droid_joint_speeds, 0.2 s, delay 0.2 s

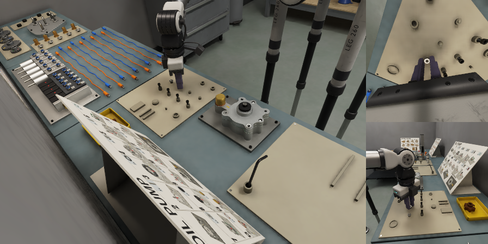R joints 78 92 -96 122 -91 84 -106, 630 -118 18, 0 0 -100, 50 87 0, 15. Torso joints 576. Base. Camera 923 521 527, -28 -65 -71, -85 51 -13

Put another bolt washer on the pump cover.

[0.00, 0.00, 0.00, 0.00, 0.00, 0.00, 0.00, 0.90, 0.000, 0.000, 0.000, 0.00]
